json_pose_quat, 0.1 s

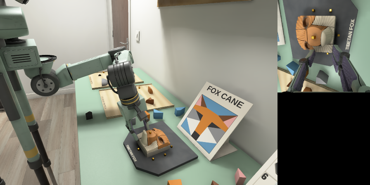R 484 -400 916, 28 -3 -96, -96 10 -28, 45. Base. Camera 216 -781 1311, 50 74 -45, 83 -55 2
{"arm": {"position": [0.484, -0.400, 0.916], "rotation": [0.093, -0.664, 0.735, -0.106], "gripper": 0.045}, "base": [0.000, 0.000, 0.000]}

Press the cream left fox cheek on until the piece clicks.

{"arm": {"position": [0.484, -0.400, 0.914], "rotation": [0.092, -0.664, 0.735, -0.105], "gripper": 0.036}}
